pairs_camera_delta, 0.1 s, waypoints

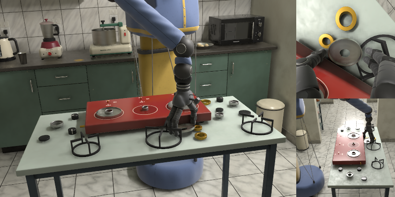R 163 126 1379, 5 93 35, -72 28 -63, 114, tips 0 -69 177, 15 67 178, -15 67 178. Base. Camera 632, -5 -94 -34

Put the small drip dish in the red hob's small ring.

position x=+0 y=+3 z=+1 rotation rx=-0.3 ry=+0.6 rz=+0.1 grip=+1 thumb thumb_x=+0 thumb_y=+0 thumb_z=+0 index index_x=+0 index_y=+0 index_z=+0 middle middle_x=+0 middle_y=+0 middle_z=+0 | base forward=+0 left=+0 turn_left=+0.0
